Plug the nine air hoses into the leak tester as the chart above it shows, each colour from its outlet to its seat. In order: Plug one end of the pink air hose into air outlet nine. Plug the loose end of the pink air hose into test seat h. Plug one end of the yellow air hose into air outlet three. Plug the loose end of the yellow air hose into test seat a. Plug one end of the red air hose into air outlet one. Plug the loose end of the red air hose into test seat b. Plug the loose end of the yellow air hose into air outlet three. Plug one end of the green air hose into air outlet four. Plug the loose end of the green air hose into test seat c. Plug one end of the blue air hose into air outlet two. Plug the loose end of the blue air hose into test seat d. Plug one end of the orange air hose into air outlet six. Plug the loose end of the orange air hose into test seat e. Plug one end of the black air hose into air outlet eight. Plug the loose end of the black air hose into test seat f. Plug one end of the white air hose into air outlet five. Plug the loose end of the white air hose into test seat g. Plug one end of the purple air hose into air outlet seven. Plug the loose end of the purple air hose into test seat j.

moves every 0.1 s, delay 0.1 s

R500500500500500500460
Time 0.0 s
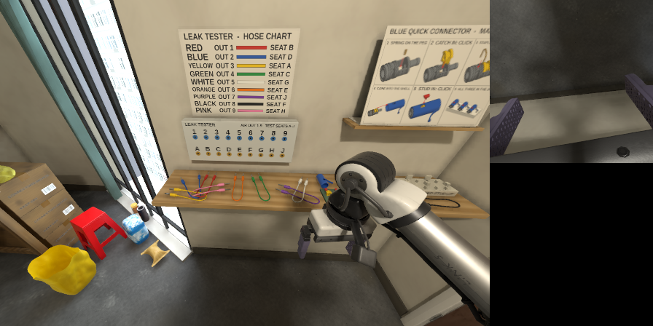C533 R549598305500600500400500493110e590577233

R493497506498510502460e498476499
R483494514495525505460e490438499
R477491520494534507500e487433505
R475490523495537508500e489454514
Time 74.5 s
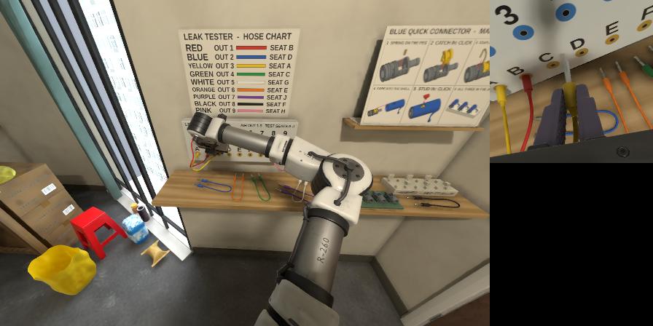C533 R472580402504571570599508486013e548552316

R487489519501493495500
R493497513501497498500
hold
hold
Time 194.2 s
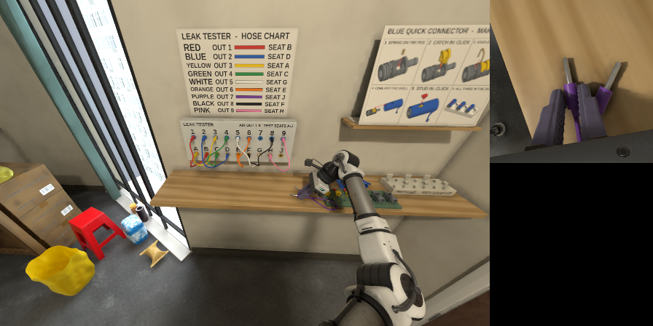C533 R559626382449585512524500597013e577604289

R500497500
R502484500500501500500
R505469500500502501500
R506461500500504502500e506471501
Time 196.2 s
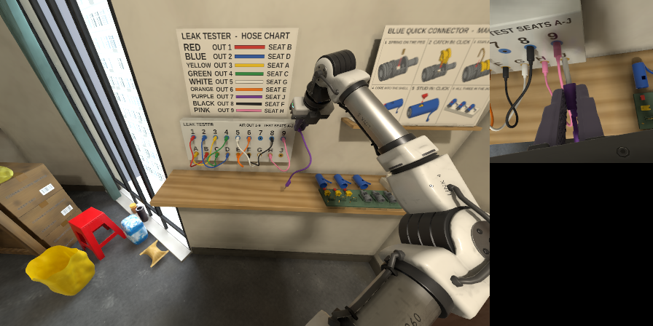C533 R545553390498581558600500504012e576555287

R466517508499504500500
R473520513
R479522516
R481523516500500501500
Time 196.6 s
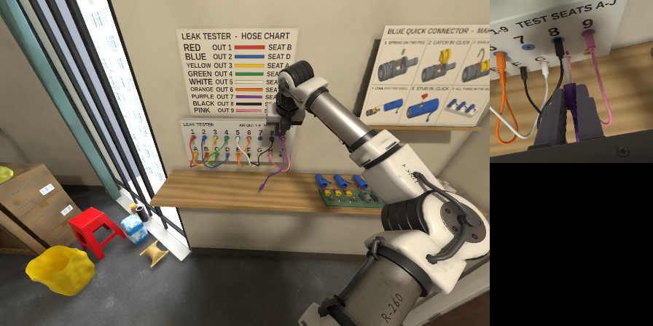C533 R530560394502582557600500497012e572554293

R481523514
R480522512
R480520511
R484515513
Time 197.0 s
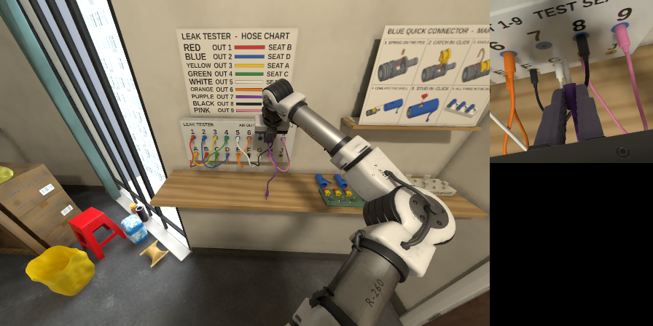C533 R521570400502582557600500497012e569558299

R489510515
R494504510
hold
R501500500
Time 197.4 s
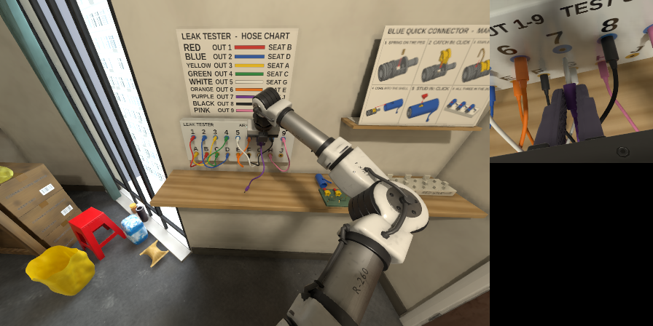C533 R516574405501582557600500497012e565559304

R501500500
hold
hold
hold
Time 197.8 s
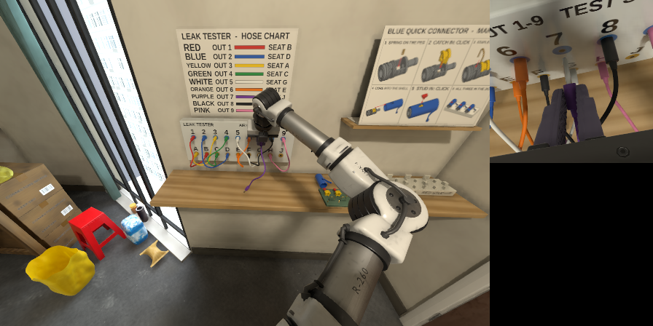C533 R516574405501582557600501497012e565559304

hold
R499500501498501500500
R499499502495501500500
R499499505
R500500508
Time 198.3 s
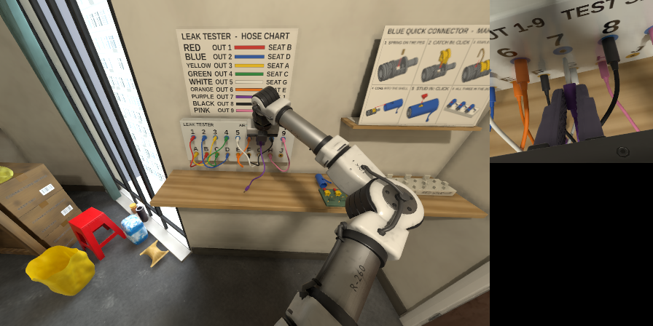C533 R516574406502584554600500496012e564558306

R501501510
R501500512
R501500515
R501500516
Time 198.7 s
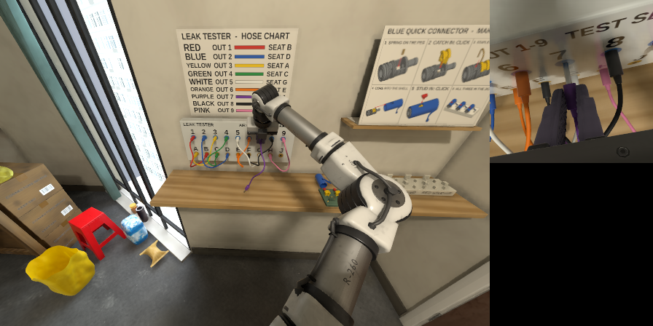C533 R516574410502584554600500496012e561558308

R501500516
R500500516
R500500513
hold
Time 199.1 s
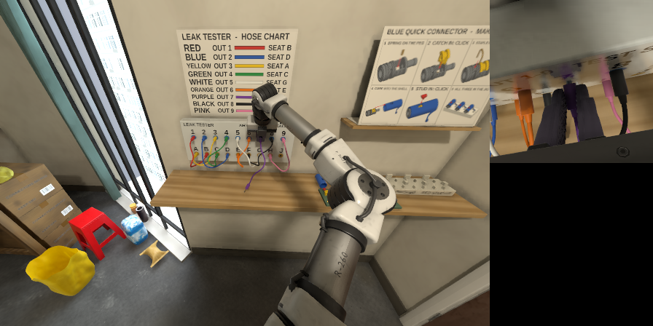C533 R516574415502585552600500496012e557558312

hold
hold
hold
hold
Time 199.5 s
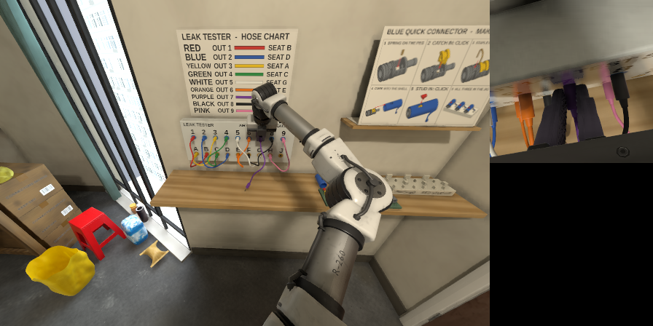C533 R516574416502586552600500496012e556558313

hold
hold
hold
hold
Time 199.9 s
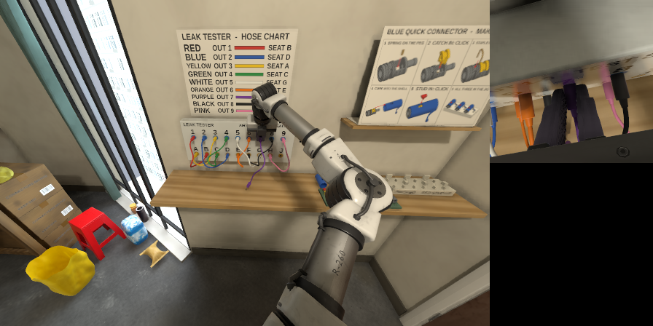C533 R516574416502586552600500496012e556558313

hold
hold
hold
hold
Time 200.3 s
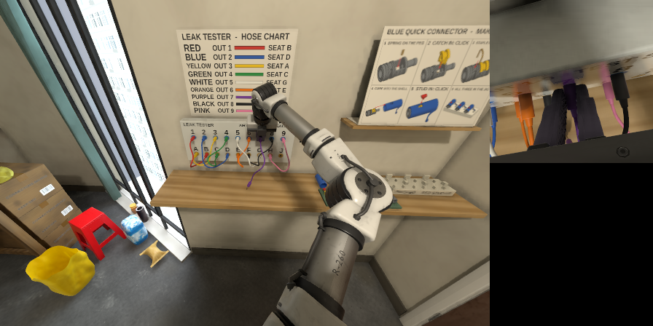C533 R516574416502586552600500496012e556558313

hold
hold
hold
hold
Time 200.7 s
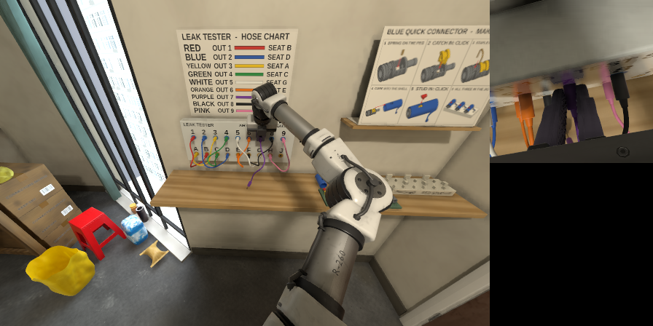C533 R516574416502586552600500496012e556558313

hold
R499499504503500500514
R499498501503500500515
hold
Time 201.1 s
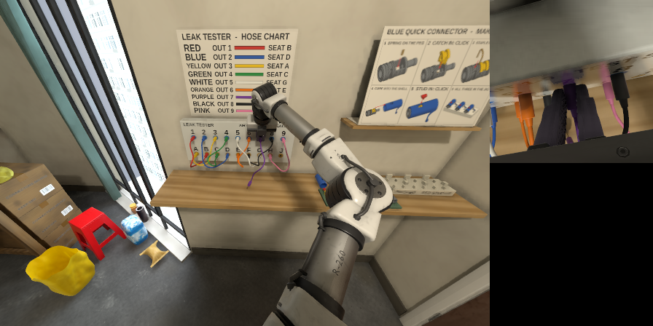C533 R516574416502585552600500496012e556558312

R499498501
hold
hold
hold
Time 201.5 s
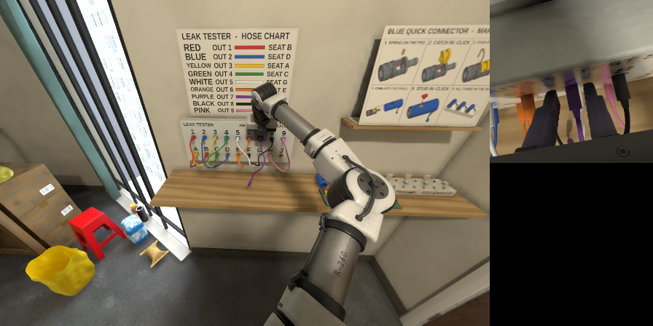C533 R516574416502584554600500496027e557558312

R500497496500500501500
R500484481501502504500
R501472463502505508500
R503479449503510513500
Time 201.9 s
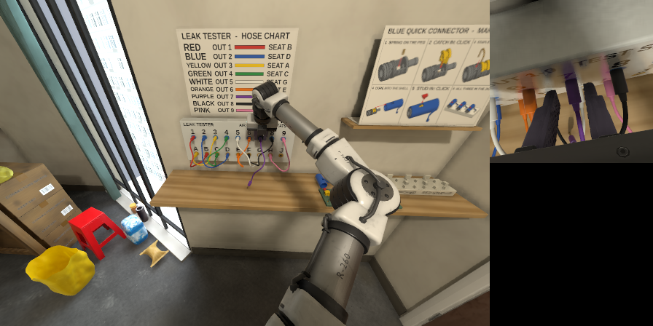C533 R516573414501584554600501495027e559557309

R504495442504514519500e540518459
R505507440503517523500e541530455
R505512442501519526500e535534456
R502517451499521528500e527537462
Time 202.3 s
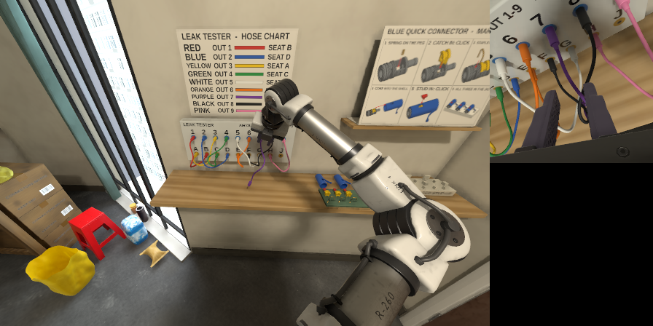C533 R518567388491580560593529476027e575563292

R500524462497521529500
R499530472494521529500
R498532479492521529500
R497534485491521529500
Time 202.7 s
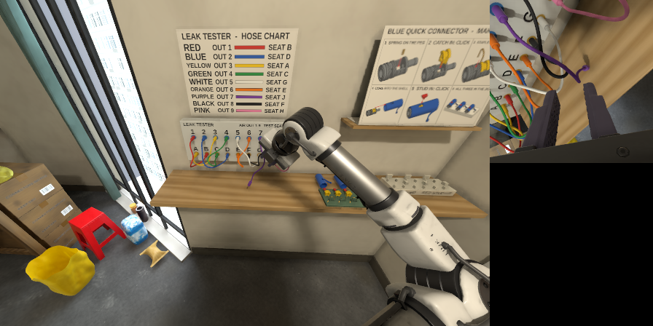C533 R519576371477575562561561450027e585579278

R496535490491521529500
R496535492491520529500
R496534494491520529533
R496533500490520529500
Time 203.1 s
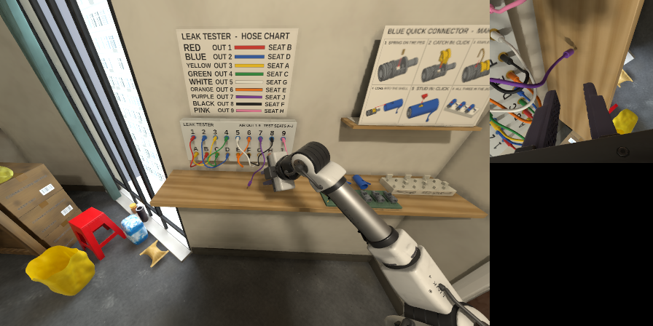C533 R517591366465570562512569429027e586598270

R495532507489519529500
R494532515489519528500
R494530523489518527500
R493527531488517526500
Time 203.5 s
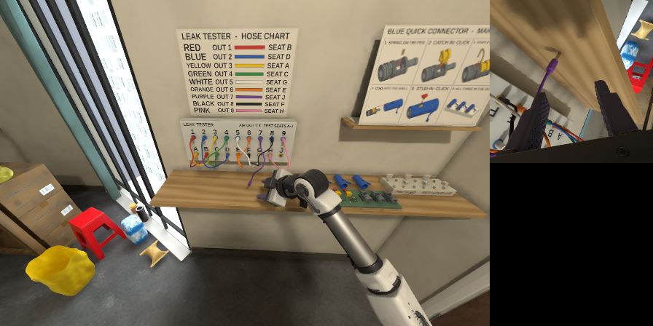C533 R515606368454562563462551423057e582617266

R493525534489515524500
R494519528492511519500
R496512519494508513500
R498505509497504506500
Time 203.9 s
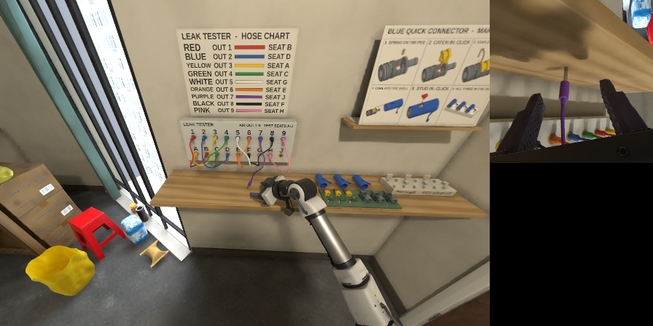C533 R512616381447555564433519428060e574628271

hold
R500500500
hold
R499501502499501501474
R496503508496502505500
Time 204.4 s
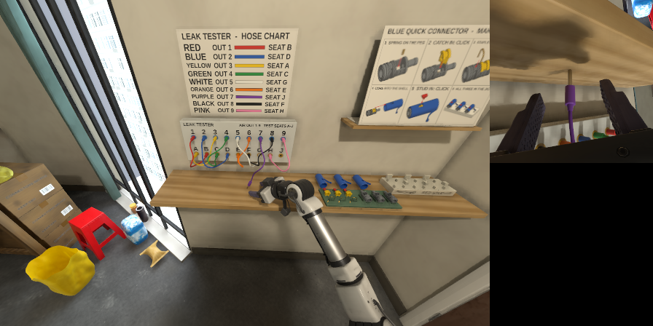C533 R511618384446554565429513430060e573630273

R493506514493503509500
R491505516494503508500
R489501514497502504500
R489497513499501501500
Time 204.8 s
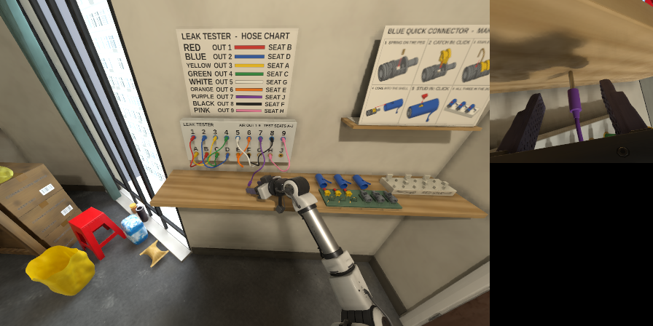C533 R508620390443554562426500433060e571630277

R490496511
R494498507500500500460
R499500502500500500460
R500500500500500500473
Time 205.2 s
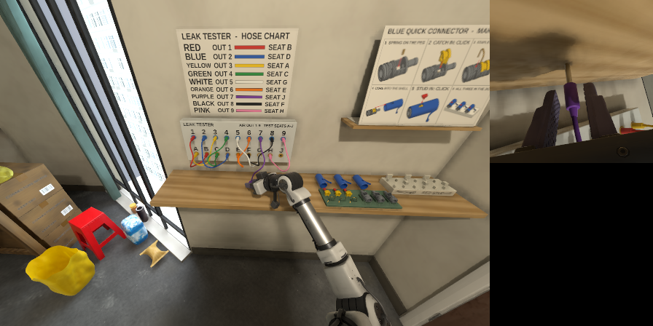C533 R504619393443554562426499433020e570628283

hold
hold
R503499497502500499500
R516494484511499494500
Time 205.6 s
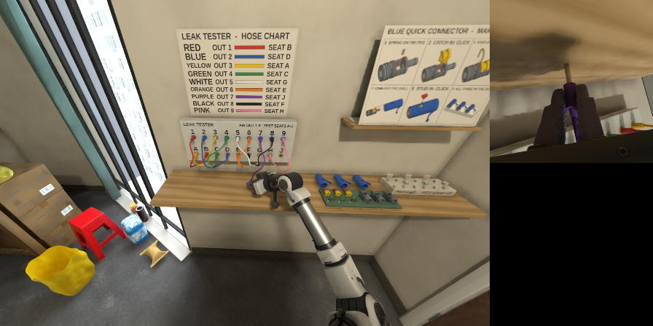C533 R505619393443554562426500433012e570628283

R530490471521498488500
R538487473526497485500
R540486483527496484500
R542487495528496483500
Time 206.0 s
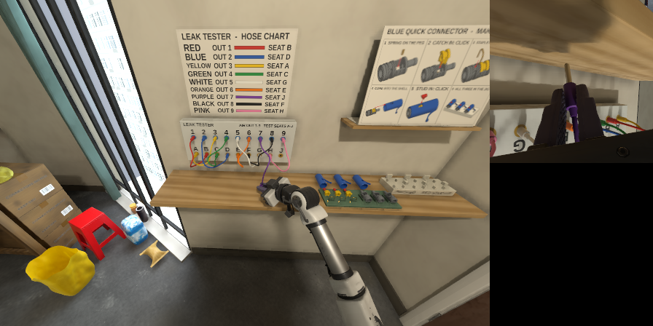C533 R518614384450541576431534436012e571635267

R542487504528496484500
R540487509528497484500
R537486511529497483500
R527484516529497483500
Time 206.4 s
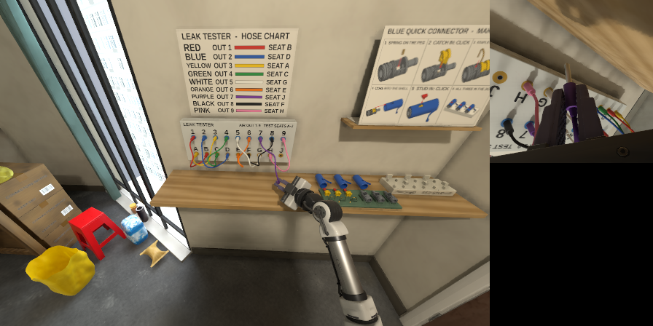C533 R536608385452518586447573456012e568641257

R517482522529497484500
R507480527528497484500
R500479530526497485500
R497482529517499490500
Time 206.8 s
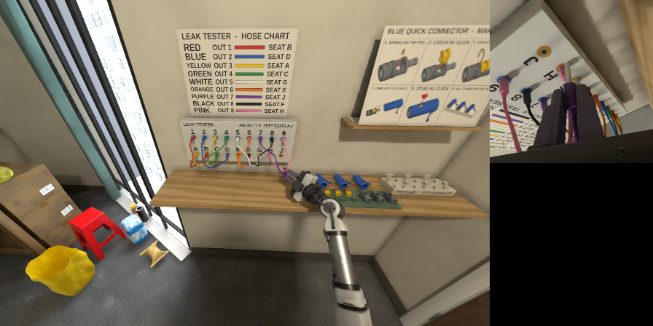C533 R542600396449493586469595490012e564645263

R496488526508500495500
R497494515
R498498505
hold
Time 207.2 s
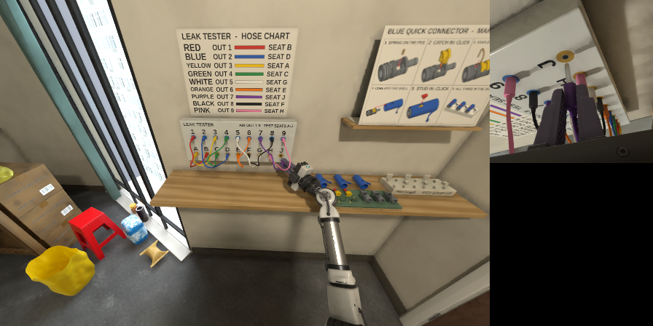C533 R541596404448486584476597501012e562642274

hold
hold
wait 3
R500501501501499500500
R500501503
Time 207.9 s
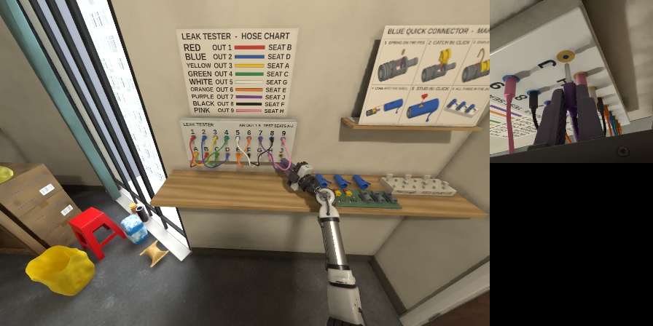C533 R540596405447486584476597501012e562642274

R501501506
R501500508
R500500511
R500500513
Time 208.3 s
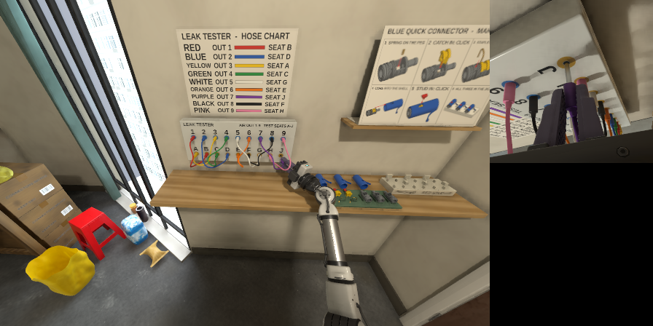C533 R540596407447486583476597501012e562642276

R501500515
R501500517
R501500517
R500500516
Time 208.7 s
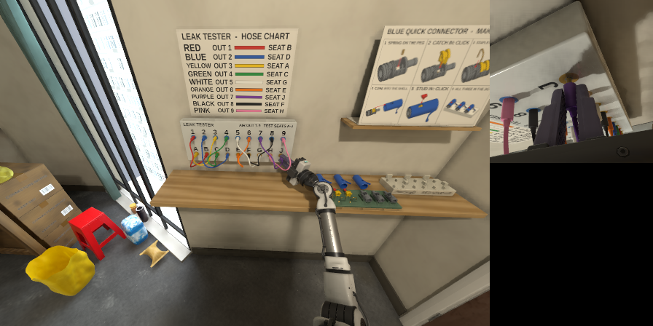C533 R541596413446486583476597501012e562639282

R500500512
hold
hold
R500499504501501500515
R499498500
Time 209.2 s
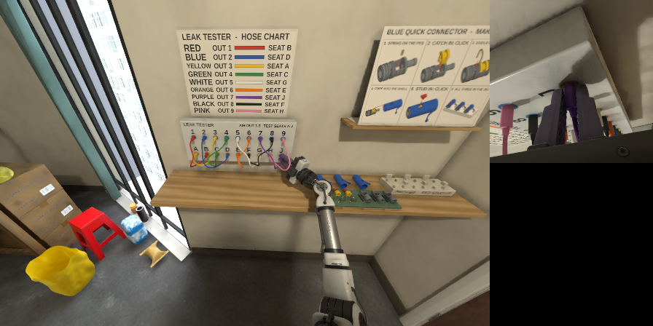C533 R541596415446486583476597501012e561638284

R499498499
hold
R499499500
R502500497
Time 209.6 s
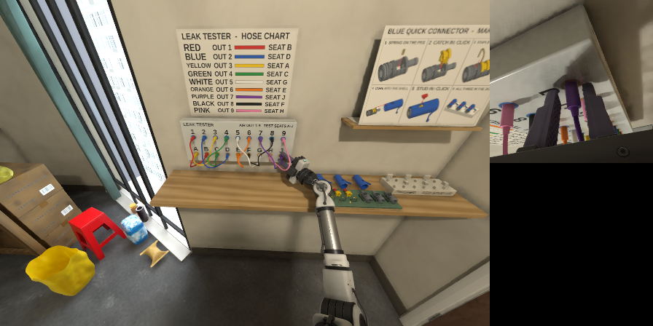C533 R541595415447486583476597502028e562638283

R512500478500500499500
R522500458500500496500
R521496448501500488500
R513491446501500480500
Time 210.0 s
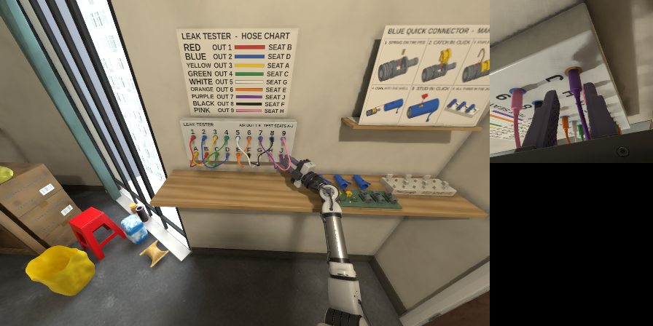C533 R544595408447486583477597502027e563641275

R508487446501500474500
R506484447501500470540
R500480454501500468540
R491476463501500467540
